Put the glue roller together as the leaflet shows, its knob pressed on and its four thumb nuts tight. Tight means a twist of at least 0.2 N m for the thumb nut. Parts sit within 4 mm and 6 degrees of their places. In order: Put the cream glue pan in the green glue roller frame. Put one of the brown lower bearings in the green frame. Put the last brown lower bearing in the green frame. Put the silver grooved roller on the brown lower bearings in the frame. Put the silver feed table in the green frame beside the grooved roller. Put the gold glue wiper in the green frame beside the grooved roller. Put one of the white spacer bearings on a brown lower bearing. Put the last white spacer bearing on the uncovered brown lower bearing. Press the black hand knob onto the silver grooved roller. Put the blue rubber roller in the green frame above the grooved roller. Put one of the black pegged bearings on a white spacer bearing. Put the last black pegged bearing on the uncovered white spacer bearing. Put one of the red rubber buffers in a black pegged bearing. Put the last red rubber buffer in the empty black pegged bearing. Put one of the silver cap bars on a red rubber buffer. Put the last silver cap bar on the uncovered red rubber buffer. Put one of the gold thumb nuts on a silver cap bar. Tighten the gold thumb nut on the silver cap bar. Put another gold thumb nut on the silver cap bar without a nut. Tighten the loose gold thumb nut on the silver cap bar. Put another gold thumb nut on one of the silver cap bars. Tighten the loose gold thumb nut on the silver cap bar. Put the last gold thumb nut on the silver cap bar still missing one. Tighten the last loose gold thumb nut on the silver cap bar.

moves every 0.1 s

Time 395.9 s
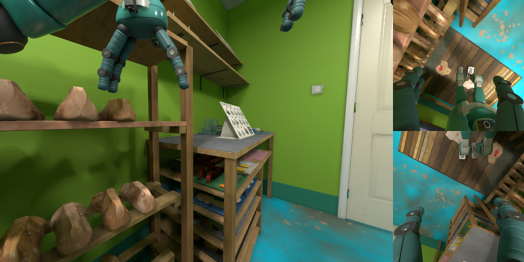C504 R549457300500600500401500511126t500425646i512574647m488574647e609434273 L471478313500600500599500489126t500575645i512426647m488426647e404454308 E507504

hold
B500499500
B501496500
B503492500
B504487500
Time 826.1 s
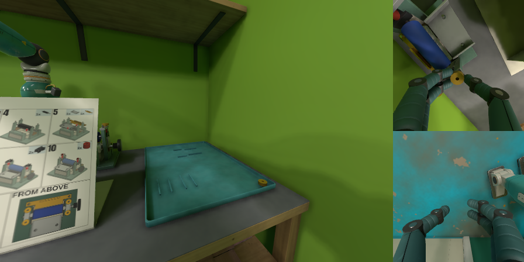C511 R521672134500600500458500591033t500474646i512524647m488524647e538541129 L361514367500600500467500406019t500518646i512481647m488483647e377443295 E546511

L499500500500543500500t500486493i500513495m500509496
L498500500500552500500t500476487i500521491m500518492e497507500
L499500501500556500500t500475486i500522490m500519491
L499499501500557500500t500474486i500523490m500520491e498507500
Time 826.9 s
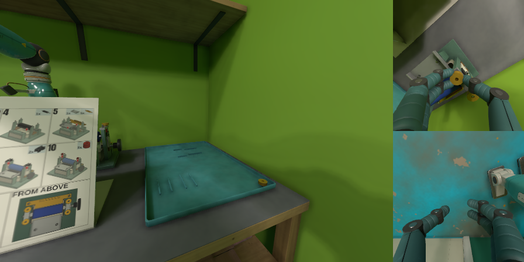C511 R522672135500600500458500591033t500474646i512524647m488524647e539540129 L361515368500600500408500539013t500515643i512484646m488485645e375448294 E546511

L500499500500557500500
L500499500500557501500e498505500
L500499500500558501500
L500499499500558500500e498505499
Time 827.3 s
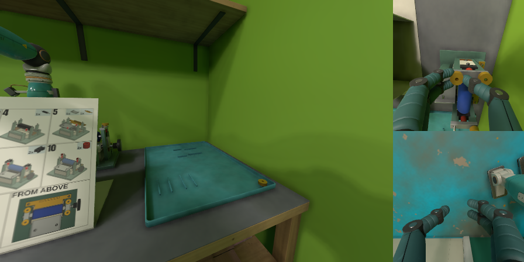C511 R521672134500600500458500591033t500474646i512524647m488524647e539541129 L361515368500600500470500595013t500515644i512484646m488485645e375450294 E546511

L500499499500557500500
L500499499500557501500e498505498
L499499499500557501500
L499499499500557500500
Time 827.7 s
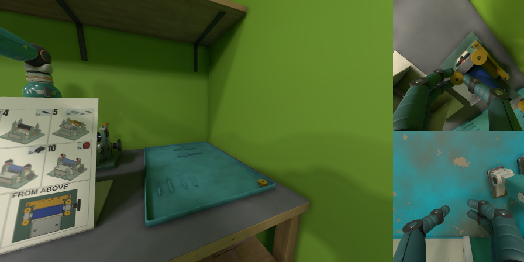C511 R521672134500600500458500591033t500474646i512524647m488524647e538541129 L362515368500600500552500585013t500515644i512485646m488485645e374452294 E546511

L499499499501558500500e498505498
L498500499501558500500
L498500499500557500500e499505499
L498500499500557500500
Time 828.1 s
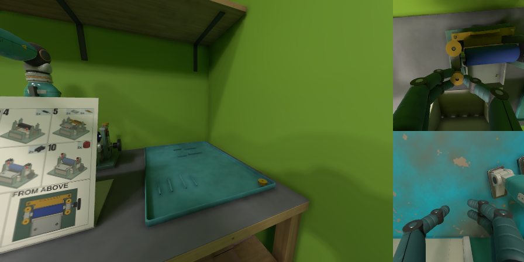C511 R521671135500600500458500591033t500474646i512524647m488524647e539540129 L362515367500600500599500515013t500515644i512485646m488486645e373454294 E546511

L498499500500557500500e499504499
L497499500500557500500
L498499500500557500500e499504499
L498500500501556501500
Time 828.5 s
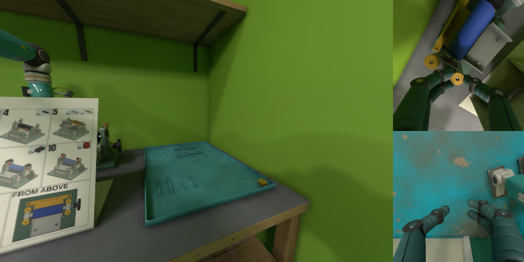C511 R521672135500600500458500591033t500474646i512524647m488524647e539541129 L361515367500600500576500436013t500516644i512485646m488486645e373456293 E546511

L498500500501550500500
L498499500500541500500e500502500
L499499501500524500500
L499500501500508500500
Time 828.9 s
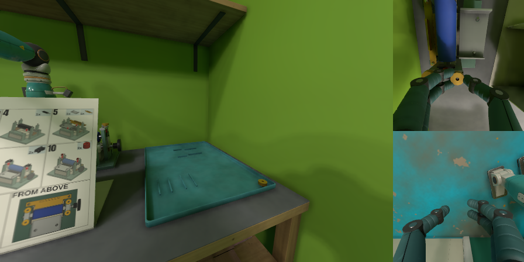C511 R521672134500600500458500591033t500474646i512524647m488524647e538541129 L361515367500600500537500407013t500516644i512485646m488486645e373457293 E546511

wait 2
Lt500486494i500511496m500509497
Lt500499500i500501500m500501500
Lt500501500i500499500m500499500
Lt500502500i500497500m500497500
Lt500503500i500496500m500496500
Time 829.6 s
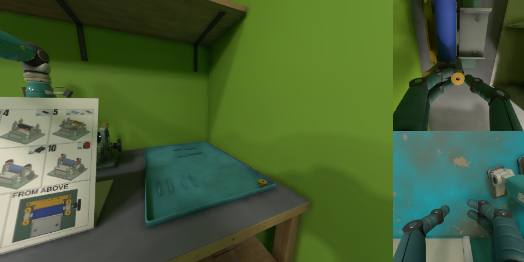C511 R521672134500600500458500591033t500474646i512524647m488524647e538541129 L361515367500600500537500407019t500519645i512482646m488484645e373456293 E546511

L500500500t500505500i500493500m500494500
Lt500507500i500494500m500494501
Lt500504500m500495501
hold
hold
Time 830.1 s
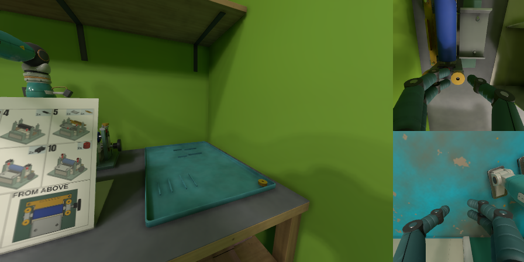C511 R521672135500600500458500591033t500474646i512524647m488524647e538541129 L361515367500600500537500407032t500525645i512476646m488477646e373456293 E546511

L500500500500493500500m500499500
L500500500500479500500m500499500
L501499500500464500500e500499500
L501499500500452500500
